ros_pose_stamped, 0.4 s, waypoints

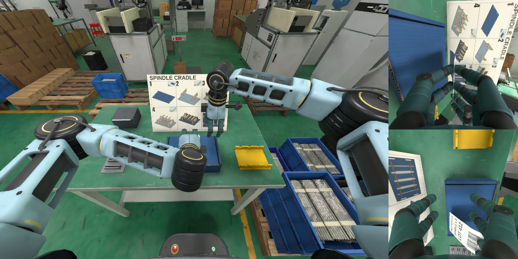R 510 -79 162, 4 0 -100, -100 -2 -4, 60, tips 18 -38 131, 19 38 131, -19 38 131, -19 -38 131. L 441 15 170, 82 2 -57, 57 1 82, 0, tips 18 7 129, 19 -4 130, -19 -5 130, -19 6 130. Base. Head 0 47. Camera 134 -1 553, 68 0 -73, 0 -100 0
right_pose: {position: {x: 0.5096, y: -0.0787, z: 0.1617}, orientation: {x: -0.714, y: 0.700, z: -0.014, w: 0.015}}
right_gripper: {position: 0.0600}
right_thumb: {thumb_x: 0.0184, thumb_y: -0.0380, thumb_z: 0.1308}
right_index: {index_x: 0.0186, index_y: 0.0382, index_z: 0.1306}
right_middle: {middle_x: -0.0186, middle_y: 0.0379, middle_z: 0.1311}
right_ring: {ring_x: -0.0186, ring_y: -0.0381, ring_z: 0.1306}
left_pose: {position: {x: 0.4411, y: 0.0151, z: 0.1705}, orientation: {x: 0.618, y: 0.633, z: 0.335, w: 0.324}}
left_gripper: {position: 0.0000}
left_thumb: {thumb_x: 0.0184, thumb_y: 0.0072, thumb_z: 0.1294}
left_index: {index_x: 0.0186, index_y: -0.0037, index_z: 0.1301}
left_middle: {middle_x: -0.0186, middle_y: -0.0045, middle_z: 0.1299}
left_ring: {ring_x: -0.0186, ring_y: 0.0063, ring_z: 0.1299}
base: {forward: 0.0000, left: 0.0000, turn_left: 0.000}
head: {pan: -0.002, tilt: 0.819}

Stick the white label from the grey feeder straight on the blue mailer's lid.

right_pose: {position: {x: 0.5095, y: -0.0782, z: 0.1615}, orientation: {x: -0.714, y: 0.700, z: -0.015, w: 0.015}}
right_gripper: {position: 0.0602}
right_thumb: {thumb_x: 0.0184, thumb_y: -0.0384, thumb_z: 0.1308}
right_index: {index_x: 0.0186, index_y: 0.0386, index_z: 0.1306}
right_middle: {middle_x: -0.0186, middle_y: 0.0385, middle_z: 0.1311}
right_ring: {ring_x: -0.0186, ring_y: -0.0384, ring_z: 0.1307}
left_pose: {position: {x: 0.4383, y: 0.0066, z: 0.1703}, orientation: {x: 0.620, y: 0.633, z: 0.331, w: 0.324}}
left_thumb: {thumb_x: 0.0184, thumb_y: -0.0050, thumb_z: 0.1232}
left_index: {index_x: 0.0186, index_y: 0.0157, index_z: 0.1188}
left_middle: {middle_x: -0.0186, middle_y: 0.0145, middle_z: 0.1189}
left_ring: {ring_x: -0.0186, ring_y: -0.0146, ring_z: 0.1179}
base: {forward: 0.0001, left: 0.0000, turn_left: 0.000}
